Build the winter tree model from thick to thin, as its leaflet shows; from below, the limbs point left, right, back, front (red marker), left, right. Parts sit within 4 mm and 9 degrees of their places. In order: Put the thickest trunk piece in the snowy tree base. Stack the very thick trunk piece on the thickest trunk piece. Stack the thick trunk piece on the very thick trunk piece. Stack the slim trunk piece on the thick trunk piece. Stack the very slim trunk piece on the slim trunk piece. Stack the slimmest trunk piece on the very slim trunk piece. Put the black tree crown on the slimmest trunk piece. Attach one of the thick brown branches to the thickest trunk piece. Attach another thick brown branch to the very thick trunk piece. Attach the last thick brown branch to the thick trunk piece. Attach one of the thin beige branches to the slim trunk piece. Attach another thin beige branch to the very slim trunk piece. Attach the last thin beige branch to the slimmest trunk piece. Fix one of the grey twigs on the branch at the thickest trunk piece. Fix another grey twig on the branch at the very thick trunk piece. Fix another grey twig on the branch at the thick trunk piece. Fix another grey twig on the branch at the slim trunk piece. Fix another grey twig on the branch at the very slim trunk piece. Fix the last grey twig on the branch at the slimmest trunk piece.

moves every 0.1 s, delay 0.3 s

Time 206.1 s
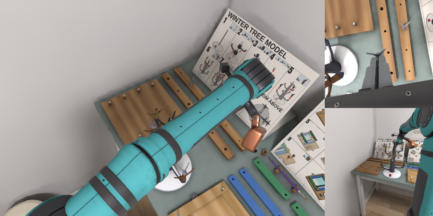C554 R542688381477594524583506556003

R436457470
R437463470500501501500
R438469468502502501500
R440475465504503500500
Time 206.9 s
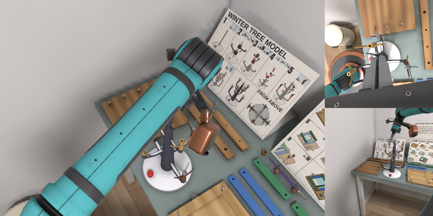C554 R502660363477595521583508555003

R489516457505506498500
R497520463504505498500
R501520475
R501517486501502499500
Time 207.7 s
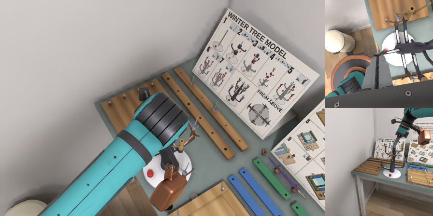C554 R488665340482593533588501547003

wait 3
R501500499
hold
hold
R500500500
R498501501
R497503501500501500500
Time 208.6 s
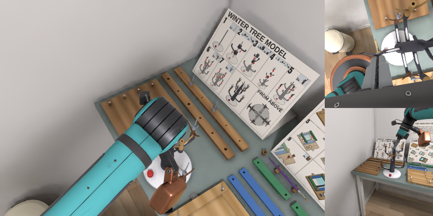C554 R489667340482593533588500547003

R497505500
R498506500
R499506499
R499506499
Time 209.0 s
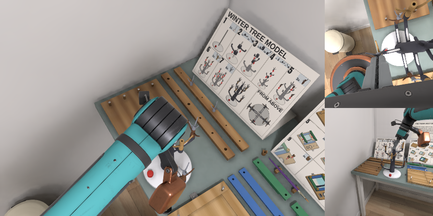C554 R488667340482593533589500546003

R500506499
R500505500
hold
hold
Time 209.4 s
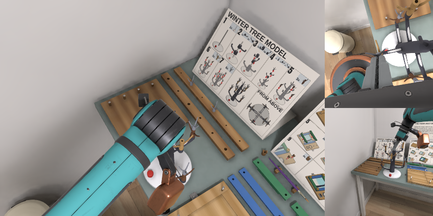C554 R488670340482593533589500546003

hold
hold
R500500499
R500500499500500500515
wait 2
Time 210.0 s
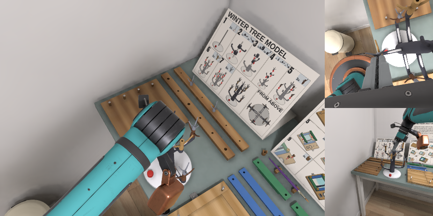C554 R488671340483593533589500546003

hold
R500498499
R500491499
R501482500
R500476501
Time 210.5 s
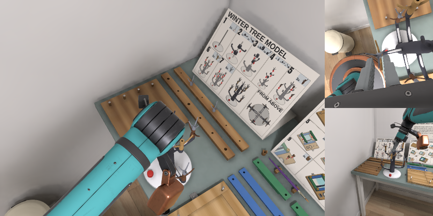C554 R488671340483593533589500546018

R499475505499499500500
R497478515497498499500
R497482528494496499500
R500489544491494498500
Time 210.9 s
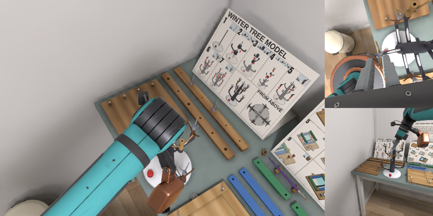C554 R488667341483593533589500546018

R506497556488493498500
R515503564486492497500
R523508567485493496500
R529512565485494496500
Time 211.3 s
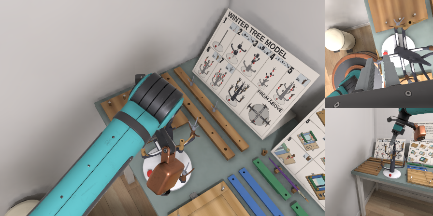C554 R487661348483595527587502549018

R532516563486495495500
R534524560488496495500
R534532559489497495500
R534538559491499494500
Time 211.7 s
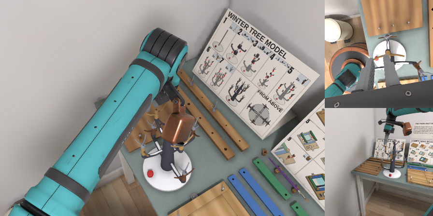C554 R494663369485599509583507555018

R534539559492499494500
R534540559493500494500
R534542559495501494500
R533546560496502493500
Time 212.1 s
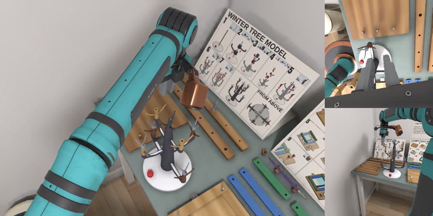C554 R505672389491599495582511557018

R531549561497503493500
R530553561498503493500
R529556561499503493500
R528553557500503493500
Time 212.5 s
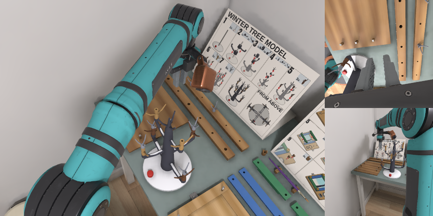C554 R516686408497599488583509556018

R525547552500503493500
R520536540
R515525529500502496500
R508514516
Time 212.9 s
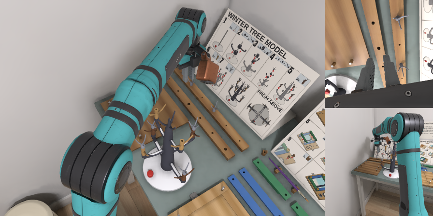C554 R527704428504599485585505553018

hold
hold
hold
hold
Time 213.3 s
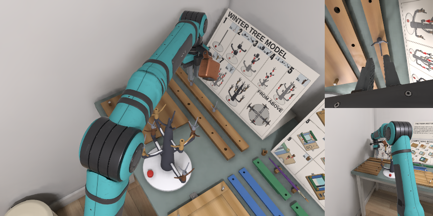C554 R532714439508598484586501551018

hold
hold
R499498499
R498497499
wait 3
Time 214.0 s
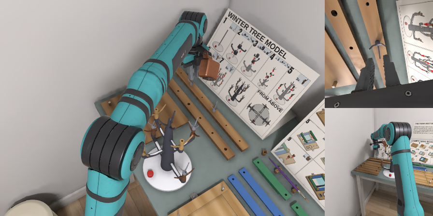C554 R533714440509598484586500550018

hold
R500508498
R501518498
R502526498
R502526500
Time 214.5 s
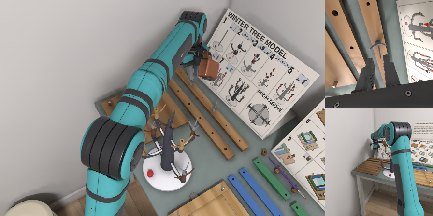C554 R532714440509598484586500550018

R501519500
hold
hold
R499499499501499500482
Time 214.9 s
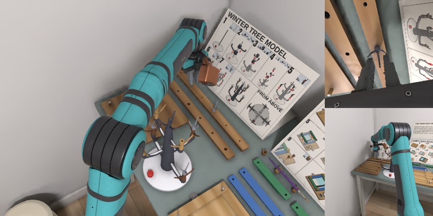C554 R533722440508598484586501550018

hold
hold
hold
hold
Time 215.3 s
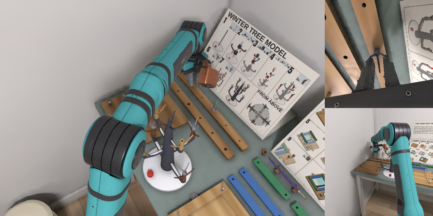C554 R533724440509598485586500551006

hold
R500491499
R500483498
R500476496
R498473493
R494469484
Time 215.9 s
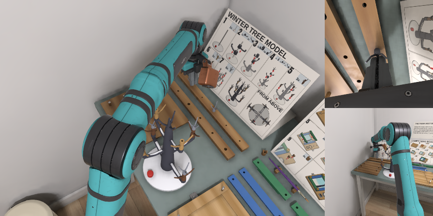C554 R533724440509599485586500551003

R488466474500501500500
R481460461
R476454451
R473450444499501500500
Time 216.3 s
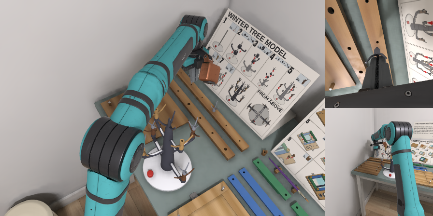C554 R533716438509599485586500551003

R472449441
R472450438499502500500
R471450437
R471450437
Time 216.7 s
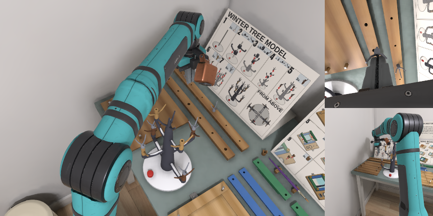C554 R526703425509599486586500550003

R471450438499501501500
R471450439499502501500
R471451439
R470453440
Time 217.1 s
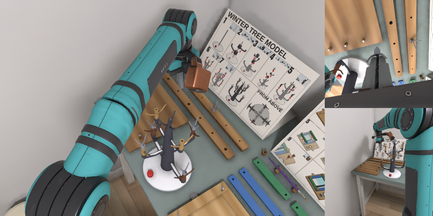C554 R517687405509599485587500549003

R469455442500501500500
R472457446500501500500
R475461451500502500500
R480469460
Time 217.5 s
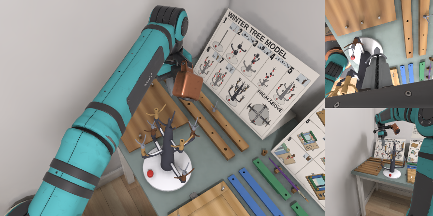C554 R508671385508598484588501547003

R485478469
R490490480
R495499489
R497503495
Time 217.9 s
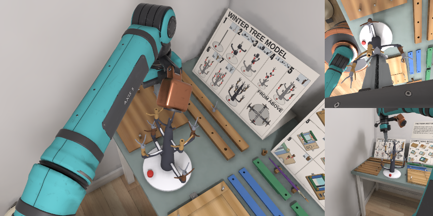C554 R500659369508599485589500546003

hold
hold
hold
hold
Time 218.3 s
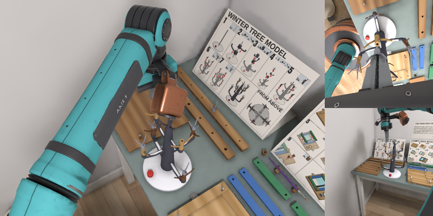C554 R497657365507598484589501545003

R500500499
R500500500500499500500
R500502501
R500504501
R500506501500499500500
R500506500
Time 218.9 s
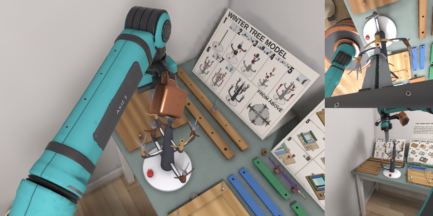C554 R497657365507598484589501546003

R500506500
R500506500
R500506500
R500506499
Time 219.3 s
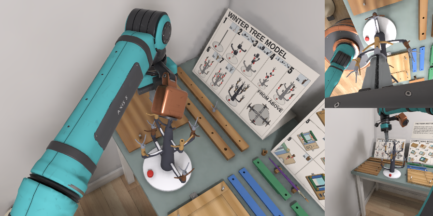C554 R497660365508598484588501547003

R499505498
hold
hold
hold
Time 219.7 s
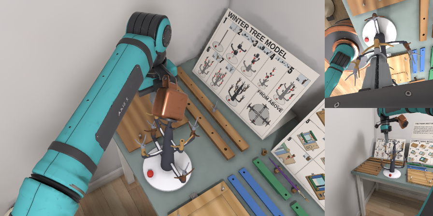C554 R498662366508598484588501547003

hold
R500499499501500500515
hold
hold
hold
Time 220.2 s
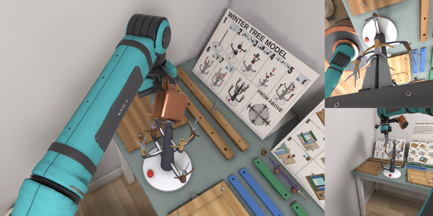C554 R497663365508598484588501547003

R499494500
R499486501
R499479503
R500477504
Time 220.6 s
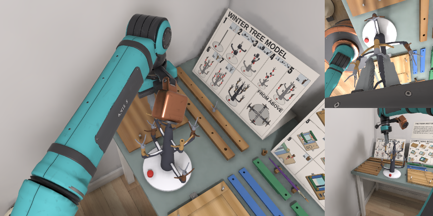C554 R498663365508599485588500547018

R504480506
R509485509501500501500
R516492514502500501500
R523499518503500502500
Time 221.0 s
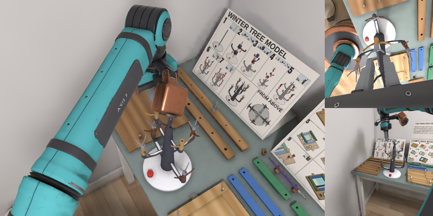C554 R498657367508599485588500547018

R530509522504500502500
R536522525505500503500
R541536529506500503500
R545547531507500503500
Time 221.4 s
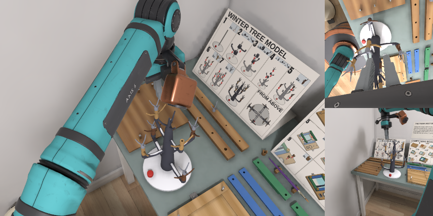C554 R503655371506599487588501547018

R548555532507499503500
R549558531507499503500
R550560531507499503500
R549562532507499503500
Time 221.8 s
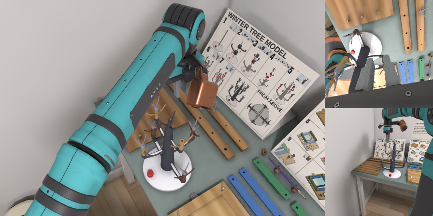C554 R516666381502600493588501547018

R547563533508499503500
R546564533508499503500
R544562532507499503500
R542558531507499502500
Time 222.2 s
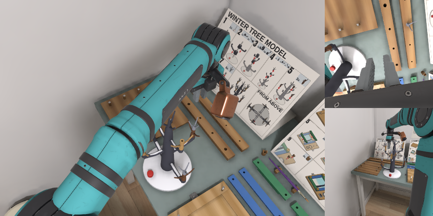C554 R533686392498600501587502549018

R536548526506499502500
R527536520505499501500
R517522512
R509511506
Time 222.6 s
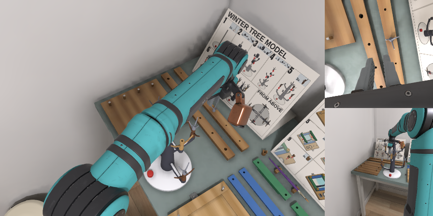C554 R547706402494599508587501550018

hold
hold
hold
hold
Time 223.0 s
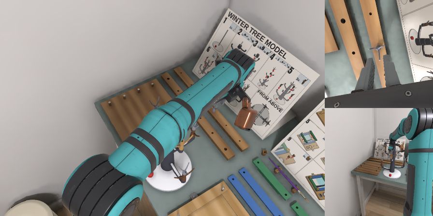C554 R553714406493599512586500550018

R498508499500499500500
R497518499
R496525499500498500500
R496525500
R497517500
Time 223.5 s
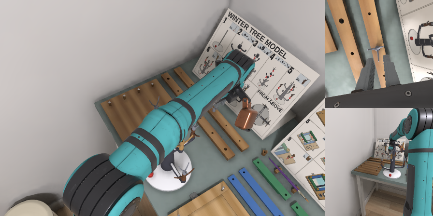C554 R553716406493599512586500551018

R498509500
hold
R499500499500500500482
hold
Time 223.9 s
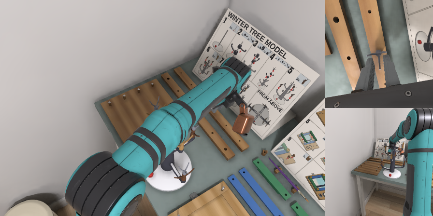C554 R552723407493599512585500552018

hold
hold
hold
hold
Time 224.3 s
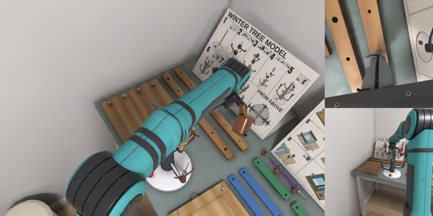C554 R552724407493599512585500552003

R499491500
R499482500
R499473498
R498468493
R493460482501501499500
R488452470
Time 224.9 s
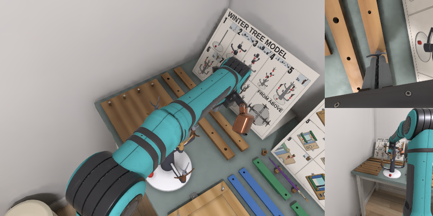C554 R552722407493599511585500552003

R481444456
R478440447500501499500
R476440442500501498500
R475441441
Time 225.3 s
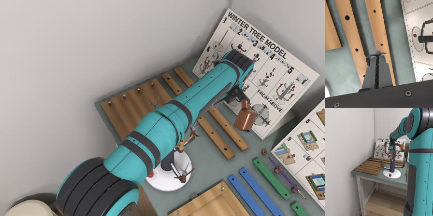C554 R551711403493599512586499552003

R475442441500501499500
R475442442500502499500
R475444444
R474446447
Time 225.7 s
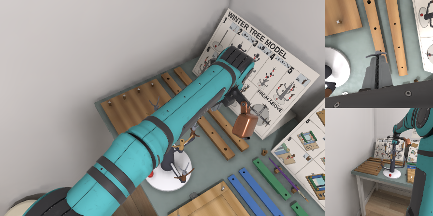C554 R544692385495599513586497551003

R471450448
R468453448
R466455446499501501500
R464457445
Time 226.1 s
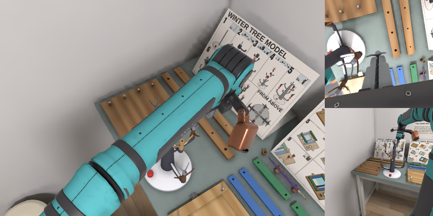C554 R536674367497599513587496549003

R463459448499500502500
R464463453
R470470462499500502500
R477478471
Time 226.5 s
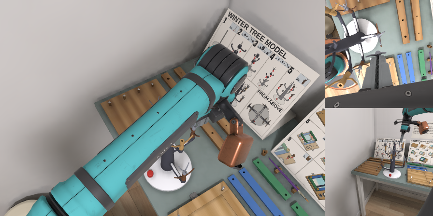C554 R525659351496599513588497548003

R486491481
R491500489
R496504495
hold
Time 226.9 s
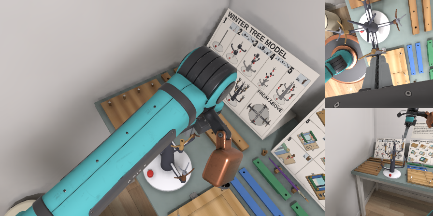C554 R515649337495599512588499548003

hold
hold
hold
hold
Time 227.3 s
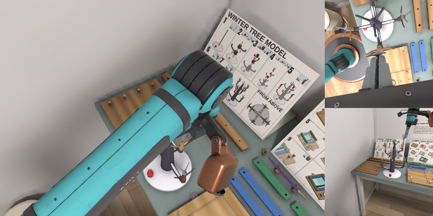C554 R513649335494599512588499548003

hold
R500500499
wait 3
R500495499501500500500
R500492499502500500500
R501490500503499500500
R501491500505499500500
R501494500
